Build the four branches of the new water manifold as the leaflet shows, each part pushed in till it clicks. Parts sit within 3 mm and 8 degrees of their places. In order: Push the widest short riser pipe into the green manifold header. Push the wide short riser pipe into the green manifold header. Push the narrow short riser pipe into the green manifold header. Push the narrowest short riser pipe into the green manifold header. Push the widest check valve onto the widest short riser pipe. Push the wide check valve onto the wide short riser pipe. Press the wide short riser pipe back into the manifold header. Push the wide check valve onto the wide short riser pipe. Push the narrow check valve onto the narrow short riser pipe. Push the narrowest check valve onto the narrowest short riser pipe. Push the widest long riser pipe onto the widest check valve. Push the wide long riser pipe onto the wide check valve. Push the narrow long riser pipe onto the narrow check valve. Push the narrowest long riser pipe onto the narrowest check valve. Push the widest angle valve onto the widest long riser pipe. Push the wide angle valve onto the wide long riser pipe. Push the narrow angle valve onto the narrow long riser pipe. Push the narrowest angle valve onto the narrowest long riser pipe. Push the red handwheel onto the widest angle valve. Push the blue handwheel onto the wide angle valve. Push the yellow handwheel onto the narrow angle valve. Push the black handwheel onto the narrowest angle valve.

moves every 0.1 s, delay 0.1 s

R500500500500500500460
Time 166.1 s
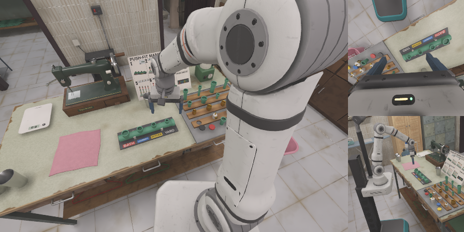C552 R492629361500600501400500502110e526517291

R504503506500500500460
R511507515500500500460
R519512526
R526517534500501500463
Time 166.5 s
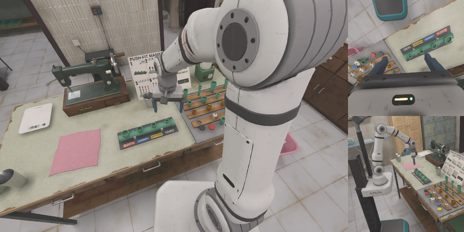C552 R495631365500600500400500502097e526518294

R530519538
R531520540
R531520541
R531520541
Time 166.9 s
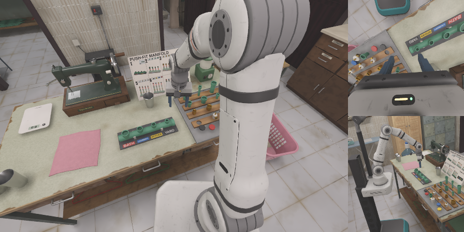C552 R508639380500600500400500503064e526522307

R531520541500501500500
R531520541
R531520541
R531520540
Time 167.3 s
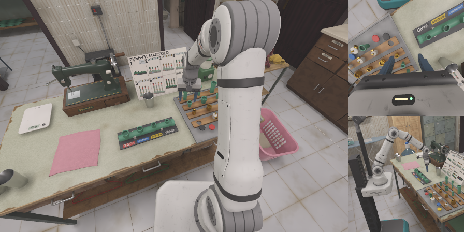C552 R521648397499600499400499504064e530530322

R531520540501501499500
R531520541
R530520541
R530520541
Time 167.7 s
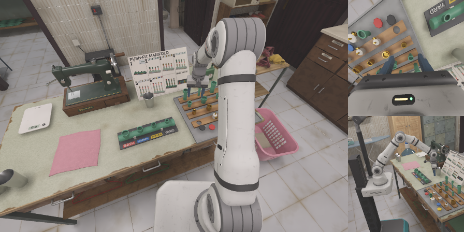C552 R534656414500600499400500505064e535541336

R531521541501501500500
R530522540
R528524537
R525526534
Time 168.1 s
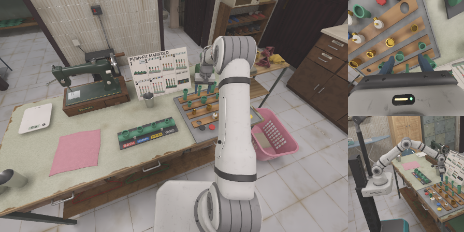C552 R547665430500600500400500506064e541556349

R518525525
R511523515
R504515506
R501507501
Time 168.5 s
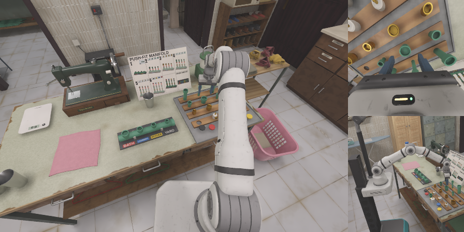C552 R554676439500600500400500506064e546571357

hold
hold
R500501500
R500507500
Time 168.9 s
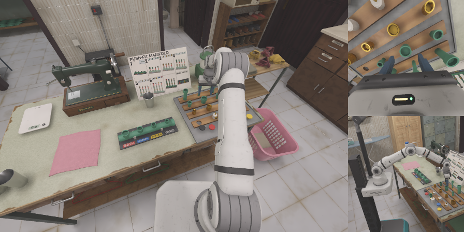C552 R554676439500600500400500506064e546572358

R500514499
R501517499500501500500
R501518499
R501518499
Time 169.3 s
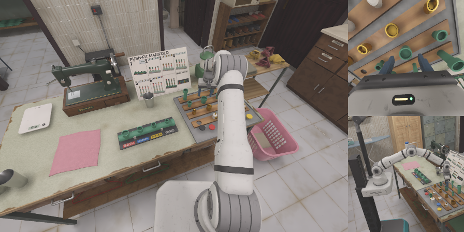C552 R554682439500600500400500506064e546575359

R500518499
R500517500
R500515500
R500509500
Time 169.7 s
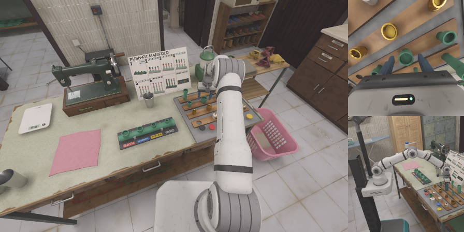C552 R554690439500600500400500506064e546579361

R500503500
hold
R500500500500500500465
hold
hold
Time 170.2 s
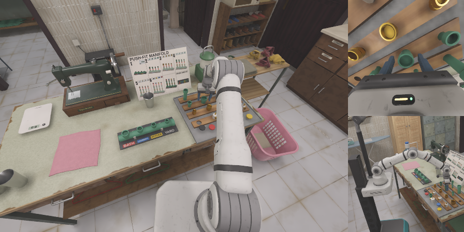C552 R554691439500600500400500506064e546581361

hold
hold
hold
hold
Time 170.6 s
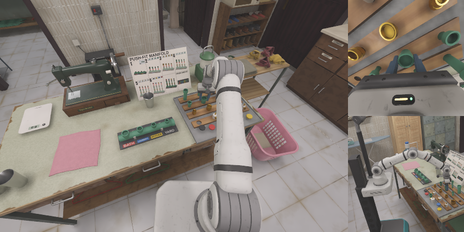C552 R554691439500600500400500506040e546581361

hold
R500487499
R499475499
R494468496500500501500
R485471491
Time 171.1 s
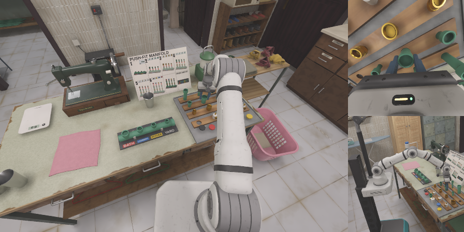C552 R554686439500600500400500506040e546577360

R472476484
R461481477
R455487472
R453490472
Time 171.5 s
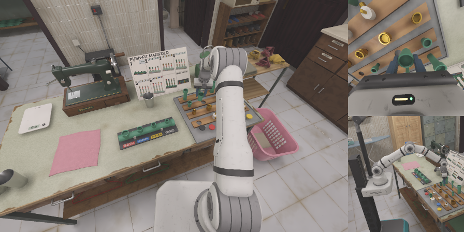C552 R543676433499600500400499506040e541566355

R452493472499500500500
R452493471
R453494471
R453494472
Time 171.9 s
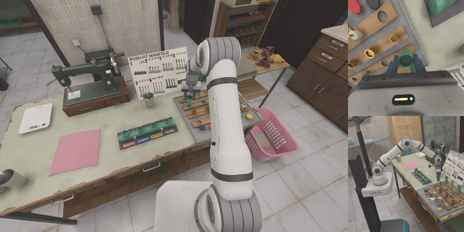C552 R524673421500600500400500506040e530556348

R453494472
R452494471
R452493471
R452494472
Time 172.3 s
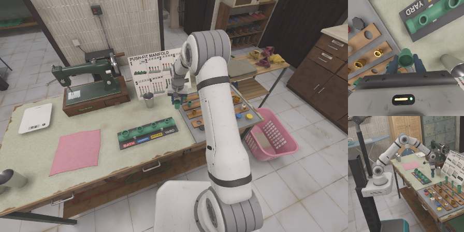C552 R504671410500600500400500506040e520550342

R453494472
R453494472
R453493472
R452494472
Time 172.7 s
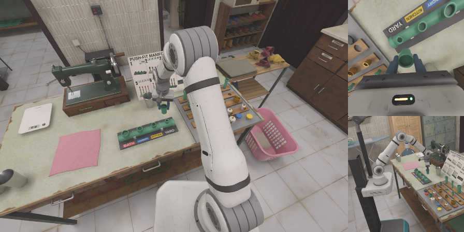C552 R484668398500600500400500506040e510546335

R452494472
R453494472
R453494472
R452494472
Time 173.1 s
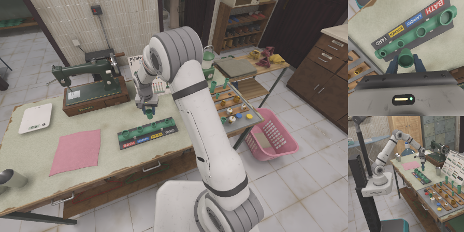C552 R464666387500600500400500506040e500544328

R452496472
R453498473
R456502475
R461506477
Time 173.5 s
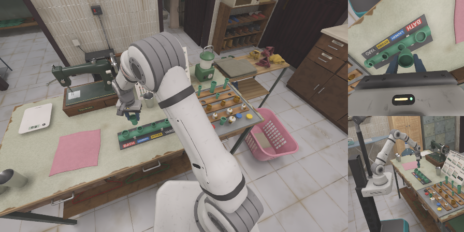C552 R444664376500600500400500506040e490544322

R473512484500500500500
R486516492
R495511498
hold
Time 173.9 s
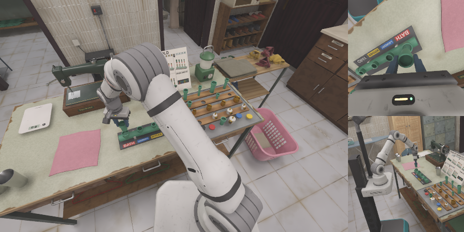C552 R432669369500600500400500506040e483549320

hold
hold
R501500500
R500502500
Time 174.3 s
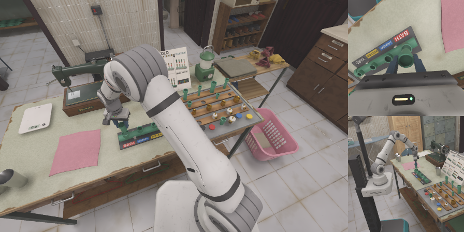C552 R431670369500600500400500506040e482549320

R500504500
R500506500
R500506500
R500506499
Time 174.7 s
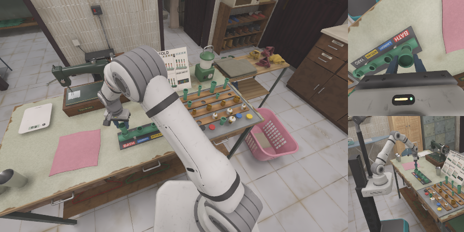C552 R431672369500600500400500506040e482550320

R499506499
R499506500
R499506500
R500506500
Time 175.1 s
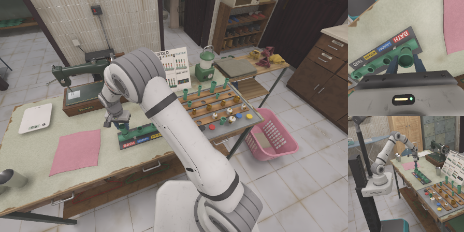C552 R431674369500600500400500506040e481551321

R500505500
R500505500
R500505500
R500505500
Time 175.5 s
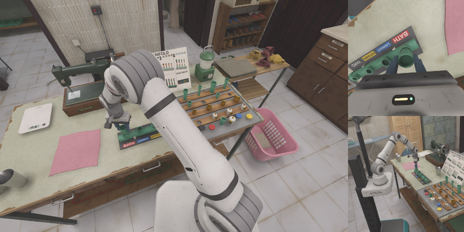C552 R431676369500600500400500506040e480553322

R500505500
R501507500
R501506500
R501505500
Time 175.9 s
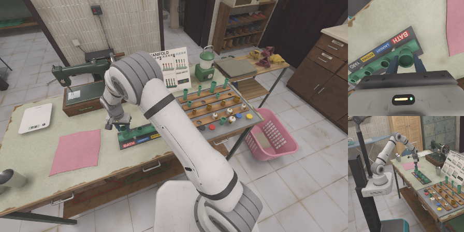C552 R431679369499600500400499506040e479554322

R501505500
R500506500
R501507501
R501509501
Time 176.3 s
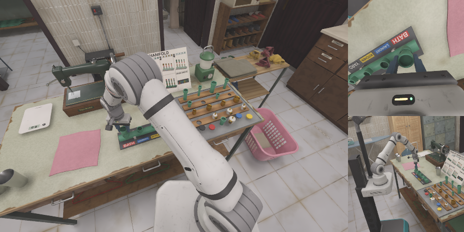C552 R431680369500600500400500506040e479555323

R501512501
R501514501
R500501501
hold
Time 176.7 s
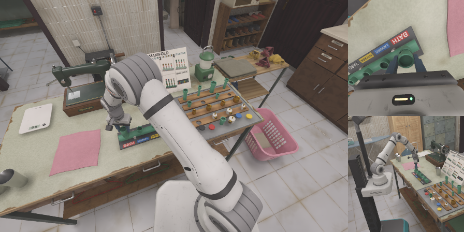C552 R430680369499600500400499506041e478555324

hold
hold
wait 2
R501498500
hold
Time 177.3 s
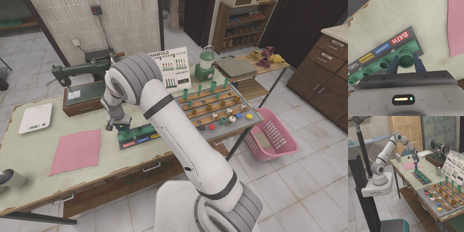C552 R431680369499600500400499506040e479555323

hold
R500500500500500500500
hold
hold
hold
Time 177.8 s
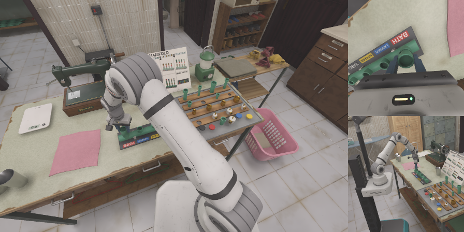C552 R431680369499600500400499507040e479555323

R500500500500500500515
R500500500500500500510
hold
hold
R501494500500500499508
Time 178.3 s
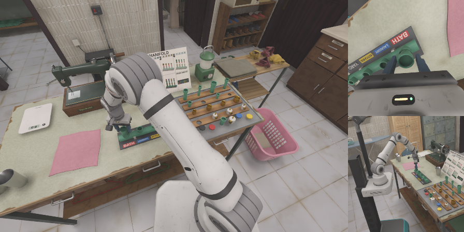C552 R431680369499600500400499507050e479555323

R501482500
R505473501500499499500
R514472502500496499500
R527478505500493500500
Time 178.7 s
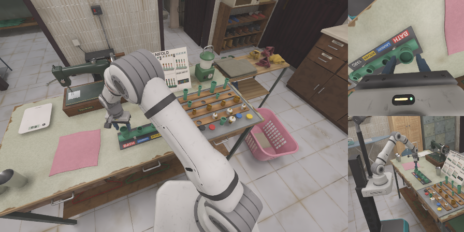C552 R432674369500600500400500506058e481552321

R541486507500490500500
R552493509500488500500
R557498510500486500500
R557501510500486500500
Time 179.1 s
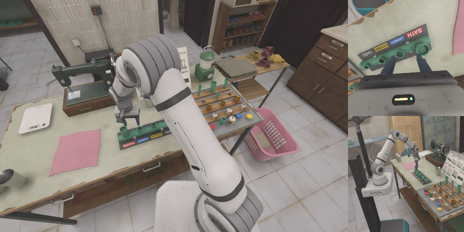C552 R447668371500600500400500493058e491543321

R557502509500486500500
R556502509500486499500
R556502510500486499500
R556502510500486499500
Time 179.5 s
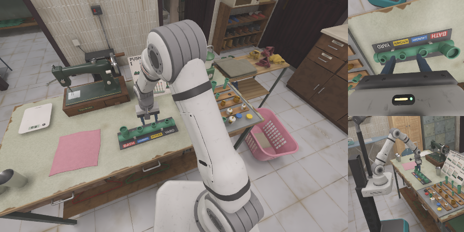C552 R471668375500600500404500473058e503538323

R557502510500487500500
R557502510500487500500
R556502510500486500500
R556502510500486499500
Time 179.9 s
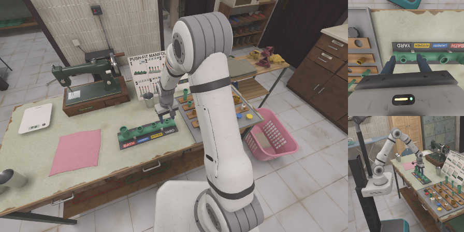C552 R494669380500600500411500454058e515536326

R556501510500486499500
R557502510500486499500
R556502510500486500500
R556502510500486500500
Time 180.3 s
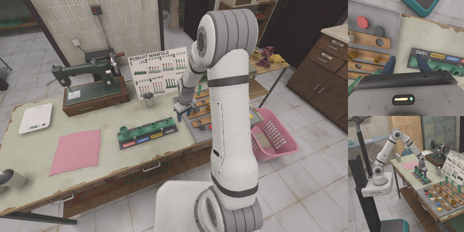C552 R518670383500600500422500437058e527536329

R556502511500486499500
R557502511500486499500
R556502511500486500500
R556502510501486500500
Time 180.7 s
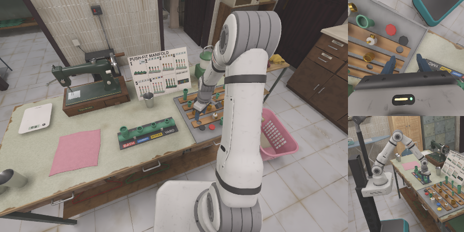C552 R542671388500600499436500423058e540537332

R556504510501486499500
R555505510500487499500
R552509510500488500500
R543513508500489500500
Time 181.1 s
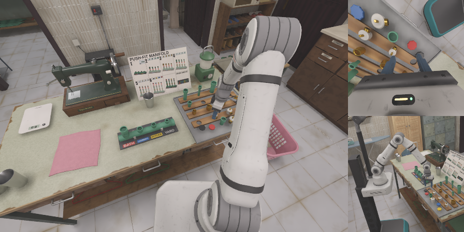C552 R565672392500600500453500412058e552541334

R528517505500493499500
R514516502500496499500
R505510501
hold
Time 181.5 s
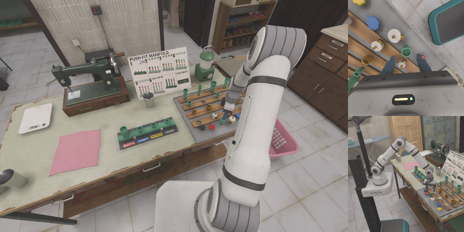C552 R578679394500600499463500407058e560547338

hold
hold
hold
R500507499
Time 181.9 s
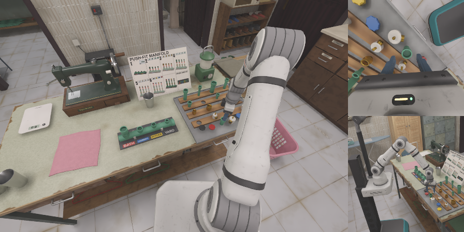C552 R578680394500600500463500407058e560547339

R499514499
R499519499
R499519499
R500518499501501500500
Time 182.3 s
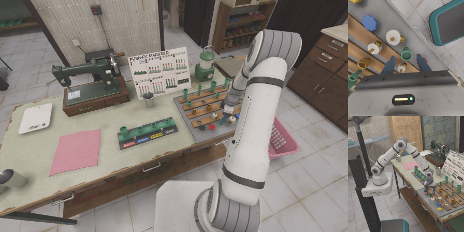C552 R578684394500600500463500407058e561550341

R500516500
R500509500
R500503500
hold
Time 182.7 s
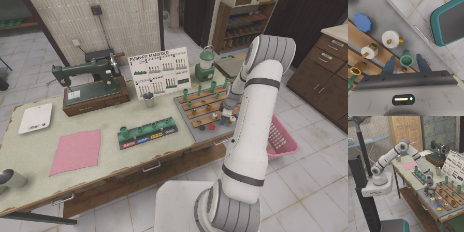C552 R578691393500600500463500407058e562554344

R500499500500500500465
R500500500
hold
hold
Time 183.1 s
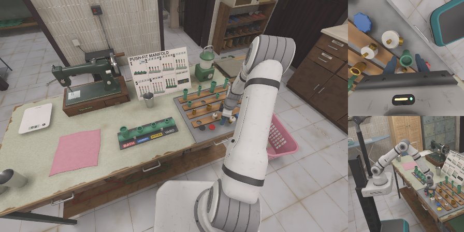C552 R578691393500600500463500407047e562554344

hold
hold
hold
hold
R498488499
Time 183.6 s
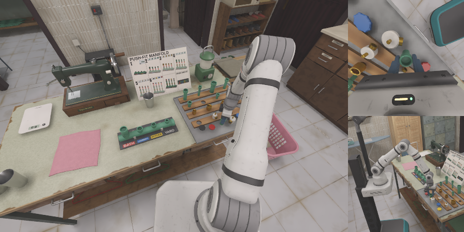C552 R578691393500600500463500407033e562554344

R494478499
R480474496
R464478494499499501500
R452482493
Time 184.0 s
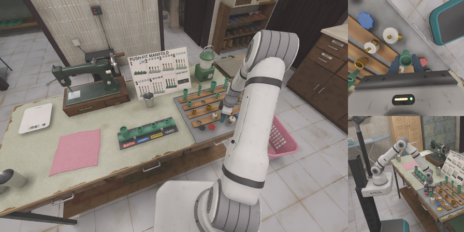C552 R574684393500600501462501407033e559549341

R447487492
R445490490
R444492491
R444492491
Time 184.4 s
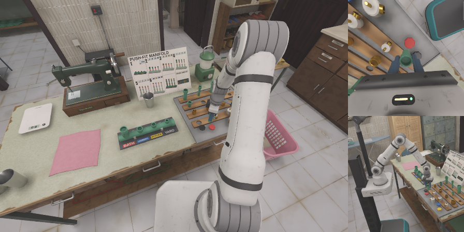C552 R553678390500600500463500407033e546542337

R444493491
R444493491
R444493491500500500500
R444493491
